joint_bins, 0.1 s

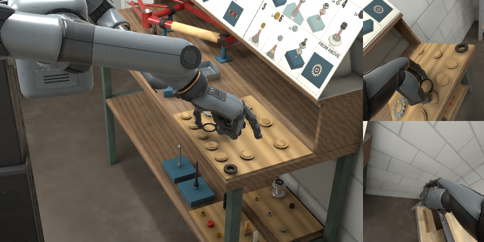R joints 64 147 -75 140 -96 36 -134, 378 -388 363, 9 -3 -100, 94 -34 9, 0, tips 35 77 95, 30 110 121, 6 40 65, -13 38 60. L joints 24 49 -68 111 6 -55 68, 483 96 58, -1 0 -100, -97 26 1, 37, tips 17 -14 124, 25 -69 125, 6 -67 125, -13 -42 58. Torso joints 794. Base. Camera 53 -1368 1094, 19 81 -56, 97 -22 0

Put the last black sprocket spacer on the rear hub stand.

128 128 128 128 128 128 128 0 128 128 128 128 128 128 128 128 128 128 128 128 127 133 130 130 131 132 126 59 128 128 128 128 128 128 128 128 128 128 128 128 128 128 128 128
